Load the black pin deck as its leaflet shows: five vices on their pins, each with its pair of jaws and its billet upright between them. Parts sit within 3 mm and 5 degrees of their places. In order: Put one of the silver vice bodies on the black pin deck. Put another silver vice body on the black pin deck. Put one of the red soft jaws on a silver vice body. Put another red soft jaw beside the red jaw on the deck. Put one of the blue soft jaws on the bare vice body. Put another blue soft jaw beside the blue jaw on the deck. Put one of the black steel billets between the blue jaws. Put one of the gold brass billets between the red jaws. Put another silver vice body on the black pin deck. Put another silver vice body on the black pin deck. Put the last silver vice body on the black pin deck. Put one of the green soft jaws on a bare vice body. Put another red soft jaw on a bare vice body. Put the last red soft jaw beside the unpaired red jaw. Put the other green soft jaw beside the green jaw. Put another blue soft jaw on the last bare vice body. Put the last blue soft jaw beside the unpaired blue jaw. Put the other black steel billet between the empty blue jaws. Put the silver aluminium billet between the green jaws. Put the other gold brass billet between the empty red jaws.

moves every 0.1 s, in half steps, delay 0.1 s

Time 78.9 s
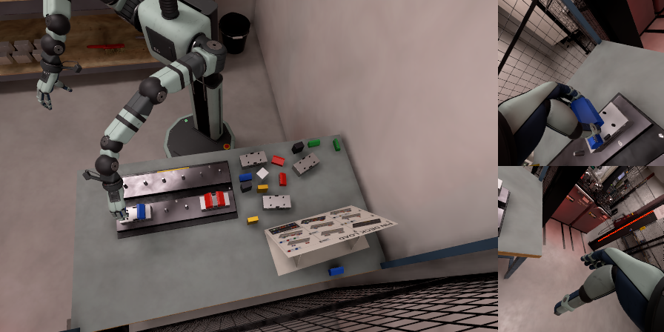C566 R335739419500600500444500417081t513490603i518589604m503590605r489590602e351661503 L398774323500600500481500598051t513493605i517430605m503429606r489437603e431707408

Lt500486499i500509500
Lt500479498i500512499m500509499
Lt501468493i500518497m500511497
Lt503457487i499525495m500515496
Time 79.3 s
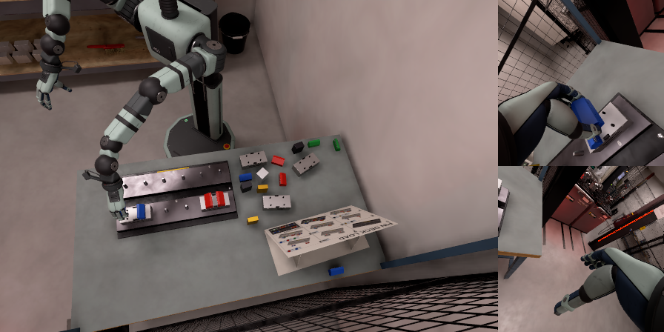C566 R335739418500600500444500417081t513490603i518589604m503590605r489590602e351661503 L398775323500600500481500598051t513493605i518430606m503430606r489437603e431707408

L503492505t504456486i499525494
L504494504t504457487
L505512502t503461489i500523495m501514497
L505534502t502468493i500520497m501512498
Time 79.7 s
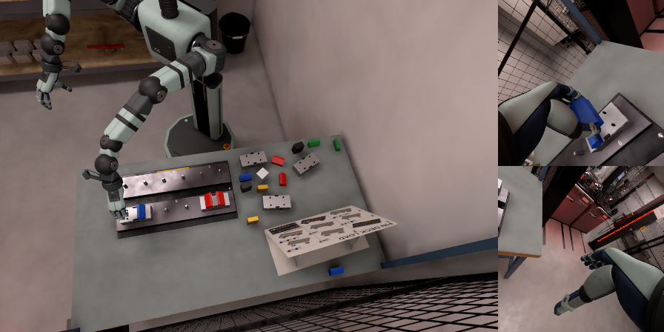C566 R335739419500600500444500417081t513490603i518589604m503590605r489590602e351661503 L398774323500600500481500598050t513492605i517430605m502430605r489437603e431707408

L505550502t501475495i500515498m501510498
L505554502t500482498i500511499m501508499
L504542503498500501500t500486499i500509500m500507499
L502524504t500488499i500508499m500506499
